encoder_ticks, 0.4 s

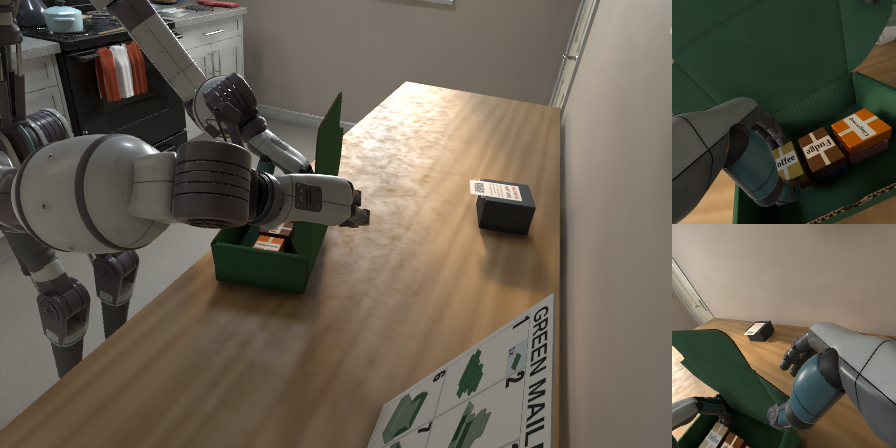R joints 60 26 -18 65 84 -77 2, 840 -180 1043, -29 71 -65, 93 38 0, 59, tips 21 18 153, 30 98 155, 6 98 155. L joints 43 17 -43 107 2 -89 58, 692 2 905, 9 -9 -99, -97 -21 -7, 57, tips 22 -19 153, 29 -96 154, 6 -97 154. Torso joints 537. Base. Camera 1087 -781 1416, -29 80 -52, 92 38 7
2734,2339,1842,2793,3000,1172,2066,59,21,18,153,30,98,155,6,98,155,2541,2242,1558,3262,2070,1040,2713,57,22,-19,153,29,-96,154,6,-97,154,537,0,0,2048

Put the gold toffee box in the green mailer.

2735,2339,1842,2791,3000,1172,2065,59,21,18,153,30,98,155,6,97,155,2539,2243,1558,3262,2069,1044,2714,56,22,-18,153,29,-97,154,5,-97,154,537,0,0,2048
